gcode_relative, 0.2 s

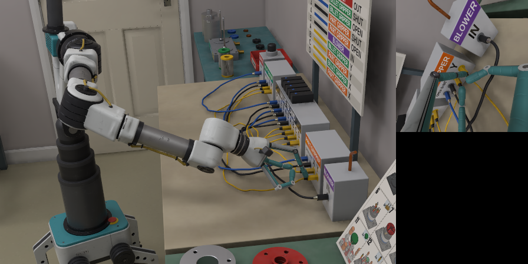R 510 -794 67, 81 -27 -51, -48 17 -86, 14, tips 0 9 195, 13 7 146, -14 8 146. Base. Camera -252 -1905 877, 33 83 -45, 91 -40 -6

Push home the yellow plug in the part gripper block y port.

G91 G1 X-0.6 Y1.3 Z0.2 A0.0 B0.0 C0.0 S21.8
